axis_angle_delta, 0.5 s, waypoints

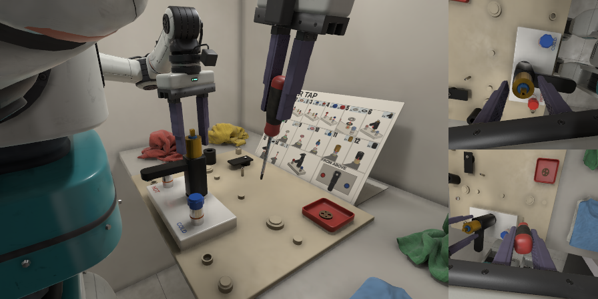R 395 -111 303, 0 21 -98, 0 -98 -21, 29. L 333 100 188, 2 -1 -100, -96 -30 -1, 62. Base. Camera 117 -397 382, 49 79 -36, 85 -53 -2

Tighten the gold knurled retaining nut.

right position: 0.0 0.0 0.0; gripper: 0.0
left position: 0.0 0.0 0.0; rotation: 0.00 0.01 1.00 10.8; gripper: 5.8
base: 0.0 0.0 0.0
